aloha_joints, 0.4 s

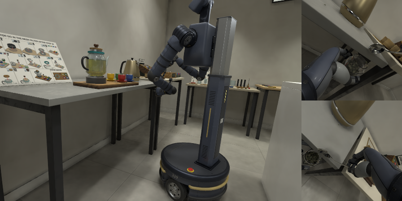R joints 26 28 -28 118 20 -87 5, 537 -176 861, 17 -23 -96, 88 47 5, 0, tips 14 42 125, 24 53 125, 6 54 125, -10 43 56, -22 42 51. L joints 37 9 -101 81 134 76 10, 493 -90 721, 67 -70 -25, -72 -69 0, 56, tips 15 -11 125, 24 -82 125, 7 -83 126, -10 -43 56, -22 -41 51. Torso joints 649. Base. Camera -559 1161 931, 67 -72 -19, -72 -69 7
[0.640, 0.162, -1.766, 1.414, 2.343, 1.333, 0.181, 0.58, 0.015, -0.011, 0.125, 0.024, -0.082, 0.125, 0.007, -0.083, 0.126, -0.010, -0.043, 0.056, -0.022, -0.041, 0.051, 0.458, 0.484, -0.490, 2.063, 0.347, -1.516, 0.086, 0.00, 0.014, 0.042, 0.125, 0.024, 0.053, 0.125, 0.006, 0.054, 0.125, -0.010, 0.043, 0.056, -0.022, 0.042, 0.051, 0.649, 0.000, 0.000, 0.000]

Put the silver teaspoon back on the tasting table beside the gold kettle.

[0.640, 0.162, -1.766, 1.416, 2.343, 1.334, 0.180, 0.43, 0.018, -0.036, 0.121, 0.022, -0.070, 0.124, 0.006, -0.069, 0.123, -0.011, -0.042, 0.056, -0.022, -0.041, 0.051, 0.456, 0.485, -0.490, 2.064, 0.347, -1.516, 0.087, 0.00, 0.017, 0.057, 0.119, 0.021, 0.045, 0.121, 0.005, 0.046, 0.122, -0.010, 0.043, 0.056, -0.021, 0.042, 0.051, 0.649, 0.000, 0.000, 0.000]
